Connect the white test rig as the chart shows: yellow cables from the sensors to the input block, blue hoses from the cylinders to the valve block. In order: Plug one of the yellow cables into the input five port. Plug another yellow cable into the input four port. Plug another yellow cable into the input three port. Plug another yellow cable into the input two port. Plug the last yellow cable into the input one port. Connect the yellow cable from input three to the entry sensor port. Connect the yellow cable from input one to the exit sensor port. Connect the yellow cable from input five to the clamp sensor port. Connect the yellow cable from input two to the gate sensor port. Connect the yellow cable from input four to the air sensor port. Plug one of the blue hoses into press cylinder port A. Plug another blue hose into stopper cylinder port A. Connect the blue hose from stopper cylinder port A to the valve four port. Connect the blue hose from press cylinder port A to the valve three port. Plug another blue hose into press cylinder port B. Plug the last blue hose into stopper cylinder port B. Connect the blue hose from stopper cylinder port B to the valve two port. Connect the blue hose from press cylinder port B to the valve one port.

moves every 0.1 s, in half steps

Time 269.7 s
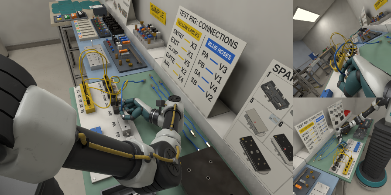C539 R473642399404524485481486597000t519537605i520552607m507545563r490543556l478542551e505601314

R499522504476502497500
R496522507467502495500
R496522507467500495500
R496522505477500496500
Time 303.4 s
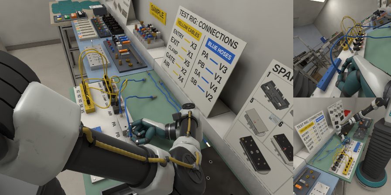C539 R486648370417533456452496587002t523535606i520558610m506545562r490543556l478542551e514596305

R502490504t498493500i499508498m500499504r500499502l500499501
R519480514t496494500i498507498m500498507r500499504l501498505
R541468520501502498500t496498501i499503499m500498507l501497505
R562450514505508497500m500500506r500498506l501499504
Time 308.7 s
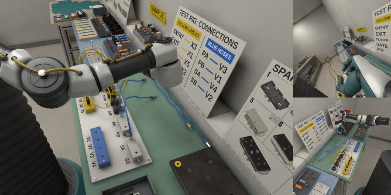C539 R476594413408534520520496598009t518530607i518565608m506544574r490541566l479540559e444569349

B531535468
B526530472
B522525476
B518520481
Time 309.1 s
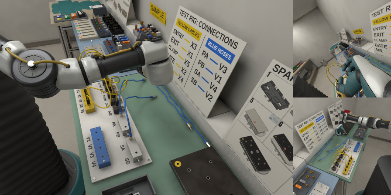C539 R473594418410534527528496596009t518530607i518565608m506544574r490541566l479540559e435569357

B514516486
B508510491
B504505495
hold
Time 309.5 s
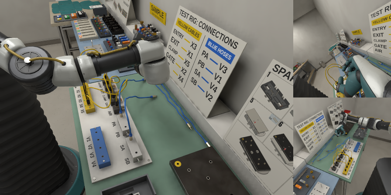C539 R472594420411534530531496595009t518530607i518565608m506544574r490541566l479540559e432569360

hold
hold
hold
hold
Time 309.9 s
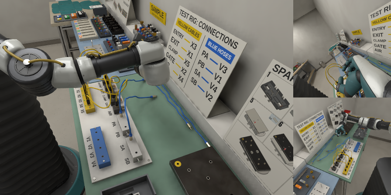C539 R472594420411534530531496595009t518530607i518565608m506544574r490541566l479540559e432569360

hold
hold
hold
R515484513486504495500
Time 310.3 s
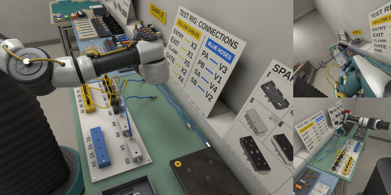C539 R472594420411534530531496595009t518530607i518565608m506544574r490541566l479540559e432569360

R536472526470510492500
R556460539457518489500
R567460542451524486500
R568464544445530487500
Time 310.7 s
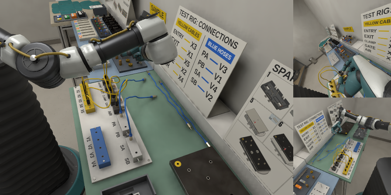C539 R482589426416546529540517590009t518530607i518565608m506544574r490540566l479540559e436568366

R568474541444536488500
R559492536444542494500
R550508531447544496500
R540524527448546499500
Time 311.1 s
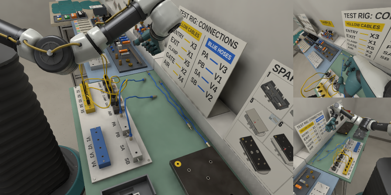C539 R495587433426561530562544565009t518530607i518565608m506544574r490540566l479540559e440568380

R534536525448546499500
R528546519449548501500
R522556517451550502500
R516564512452552500500
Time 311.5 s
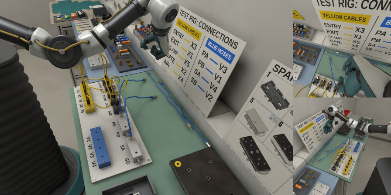C539 R502596437435570530576560524009t518530607i518565608m506544574r490540566l479540559e440573393

R512570511453552499500
R508576509454552497500
R505580510454552495500
R503586508454550489500
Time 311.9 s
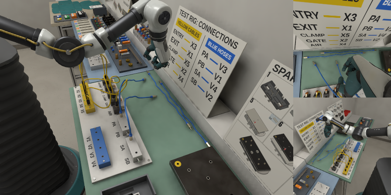C539 R505611439447579529577560478009t518530607i518565608m506544574r490540566l479540559e437579406

R501590508455548482500
R498592509456546475500
R498592511457540467500
R496590510459532462500
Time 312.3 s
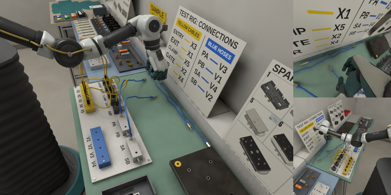C539 R508628440467593518572537441009t518530607i518565608m506544574r490540566l479540559e430586417

R494586510465522461500
R489574504471514467500
R486564498478506473500
R485550492485502481500
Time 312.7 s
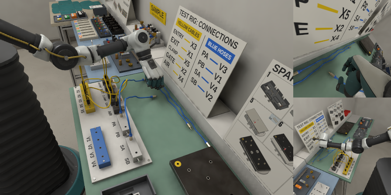C539 R508644441490599501569508428009t518530607i518565608m506544574r490540566l479540559e421593423

R487536494489500488500
R493516496
hold
hold
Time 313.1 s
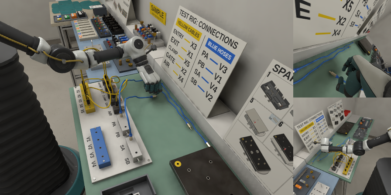C539 R507649440495600496569501428009t518530607i518565608m506544574r490540566l479540559e419595424

hold
hold
R496496499
hold
R497496497
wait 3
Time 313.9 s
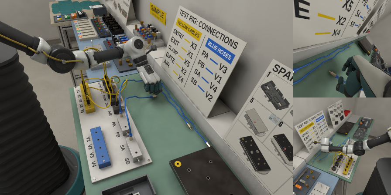C539 R507649439495600496569501428009t518530607i518565608m506544574r490540566l479540559e419595423

R498510499500492497500
R500522500500486497500
R498532499500488497500
R500530500
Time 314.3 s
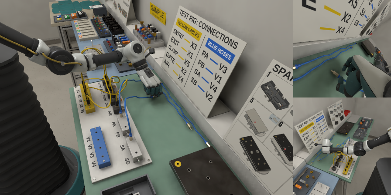C539 R507654439497600496574500433009t518530607i518565608m506544574r490540566l479540559e418597422

R497528500
R497518500
R497510500
R497502500
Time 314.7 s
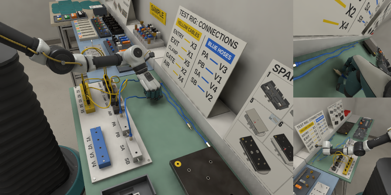C539 R507658439497600496574499433009t518530607i518565608m506544574r490540566l479540559e418596423

hold
hold
hold
Rt500505500i501495500
hold
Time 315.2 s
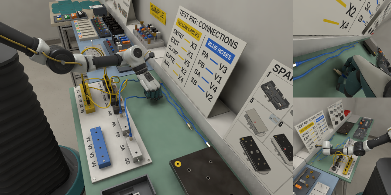C539 R507658439497600496574499433005t518532607i518562608m506544574r490540566l479540559e418596423

Ri500495500
Ri500495500
Ri500495500
Rt500500498i501496498m500500499r500500499
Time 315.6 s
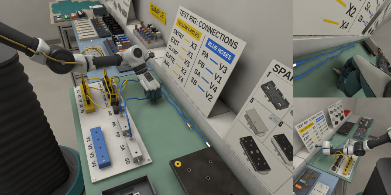C539 R507658439497600496574499433001t518534607i518557609m506544574r490540566l479540559e418596423

Rt501510493i502490493m500500497r500500497l500500498
Rt502518488i504484488
R497494500t503520488i504483488m500500497r500500497l500500497
R497488500t503521487i505480486m500500497r500500497
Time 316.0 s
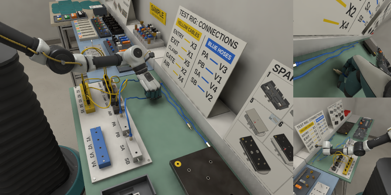C539 R507658439497600496574499433000t518536605i519556607m507544571r490540563l479540557e418596423

R497478500m500500497l501501498
R497470497m500500497r500500497l501501498
R496464499t502521487m500500497l500501498
R496462499m500500497r500500497l500500498
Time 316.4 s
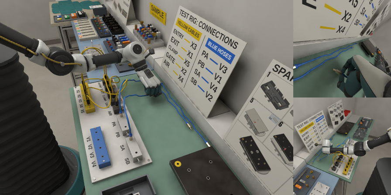C539 R507653439497600496574499433000t518536606i519556608m507544567r491540560l479541554e417597422

R497468500
R498476499m500500497r499501497l500500498
R497486500
R497490500
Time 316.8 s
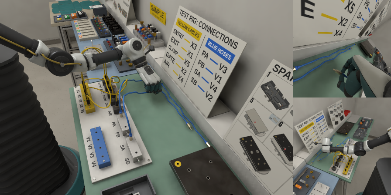C539 R507649439497600496574499433000t518536606i519556608m507544564r490541557l478541552e417597421

R497494500m500501499r500501499l500501499
hold
hold
R504466498505500504500
R510432495511498509500
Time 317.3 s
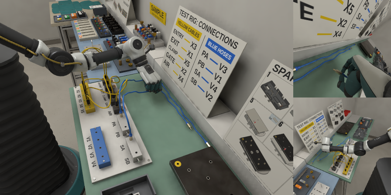C539 R508646439495600497574502433000t518536606i519556608m507545563r490542556l478542551e418597421

R511396496517494514500
R501384496518488519500
R482376490519476524500
R463382476514460526500
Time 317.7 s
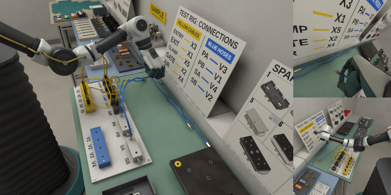C539 R507624438482598508580519443000t518536606i519556608m507545563r490542556l478542551e424593415

R446410450502446523500
R437434426488438514500
R435456416475438502500
R438460416467440489500
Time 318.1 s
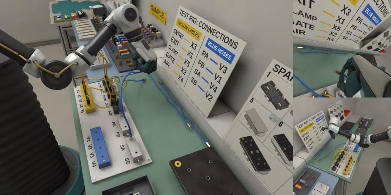C539 R495612424477597490595520476000t518536606i519556608m507545563r490542556l478542551e424596397

R441454416457446479500
R446444416453454472500
R448440417447462467500
R446442416443470468500
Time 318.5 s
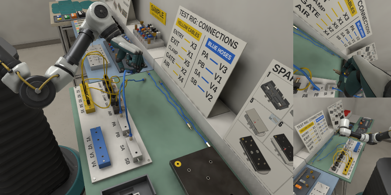C539 R486602406503590456600497502000t518536606i519556608m507545563r490542556l478542551e418597375

R445450414438476470500
R442460415435480475500
R438478413432484480500
R435498411431488485500
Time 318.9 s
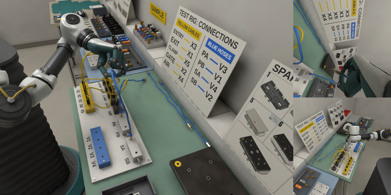C539 R476595388524561424597486520000t518536606i519556608m507545563r490542556l478542551e410592353

R434524408434492487500
R437548405438494491500
R450570408450494496500t503520487i505479484r500501500
R463586415462494501500
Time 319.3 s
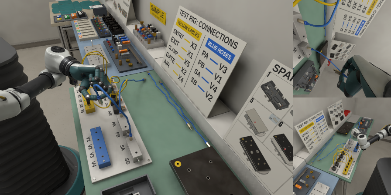C539 R465604368531527409595490530000t518536606i519556608m507545563r490542556l478542551e399580335

R479600423473488506500
R491606431484484510500
R503602442494482510500
R507594453499482510500
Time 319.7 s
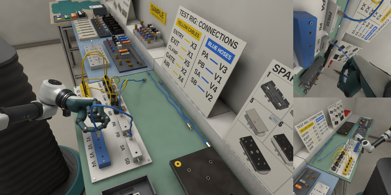C539 R464624355539520410592498540000t518536606i519556608m507545563r490543556l478542551e389577328

R508580470502486510500
R505566483502490507500
R502548494
R500532500
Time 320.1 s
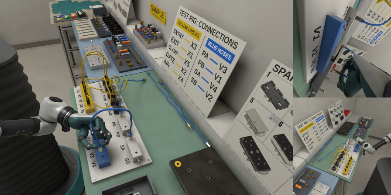C539 R465636351544522413589501545000t518536606i519556608m507545563r490543556l478542551e382581328

R499514504
R500504503
hold
hold
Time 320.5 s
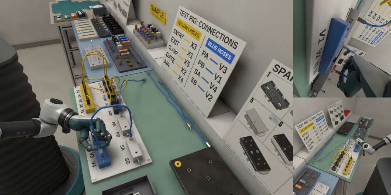C539 R465638351544522413589501545000t518536606i519556608m507545563r490543556l478542551e381583329

hold
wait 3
R502498507
hold
hold
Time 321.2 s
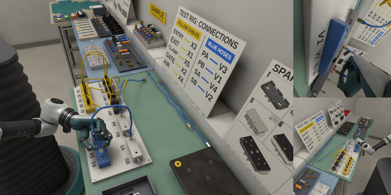C539 R465638352544522413589501545000t518536606i519556608m507545563r490543556l478542551e381584330

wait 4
R499506504499498504500
R497514503498498506500
R497516503498500506500
R499512502
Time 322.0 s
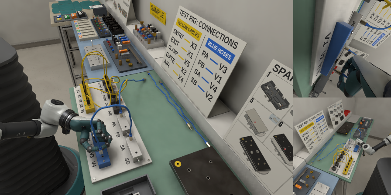C539 R465640352544522413589504546000t518536606i519556608m507545563r490543556l478542551e379585331

R500508503
R500506503
R500504503
R500504503
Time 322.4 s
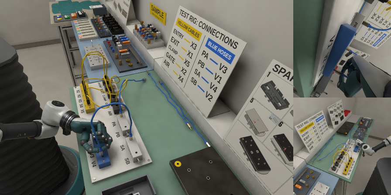C539 R465642352543522413589505545000t518536606i519556608m507545563r490543556l478542551e378587332

hold
R500506503t503520488i505479483
hold
hold
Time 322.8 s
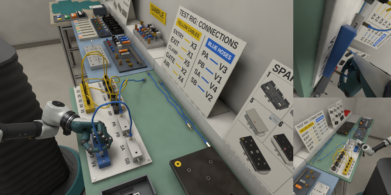C539 R465642352544522413589504546000t517536606i519556608m507545563r490543556l478542551e378587332

hold
hold
R498498499
R497490500
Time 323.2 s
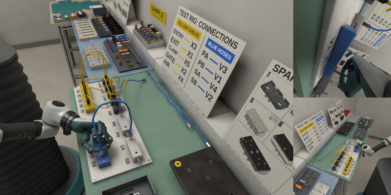C539 R465642352544523413589505546000t517536606i519556608m507545563r490543556l478542551e378587332

R499486502
R500484503
R500486503
R499488504
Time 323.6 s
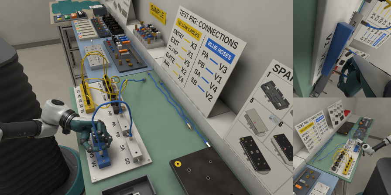C539 R465640352543523413589505546000t517536606i519556608m507545563r490543556l478542551e379585331

hold
hold
hold
hold
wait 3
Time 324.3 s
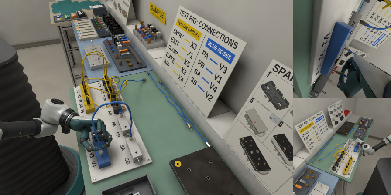C539 R465639352543523413589505546000t517536606i519556608m507545563r490543556l478542551e380585330

R500500500504500495500
R501502498508502491500
R501504498
R502504501
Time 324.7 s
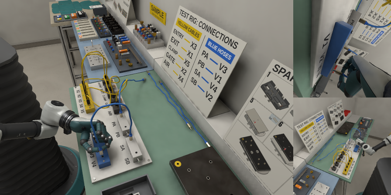C539 R465640351544524413589500545000t517536606i519556608m507545563r490543556l478542551e379585331

R502504501
R500504503
R500504503
R499504504
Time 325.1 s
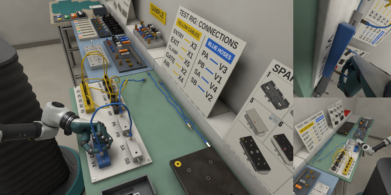C539 R465642351544524413589500545000t517536606i519556608m507545563r490543556l478542551e378587331

R500504503
hold
R500502500
R500504500
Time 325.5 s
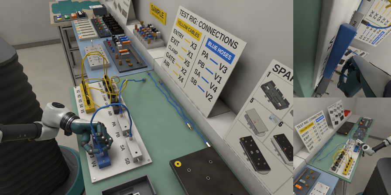C539 R465642351544524413589499545000t518536606i519556608m507545563r490543556l478542551e378587332

hold
R500502503
R500500503500500500500
hold
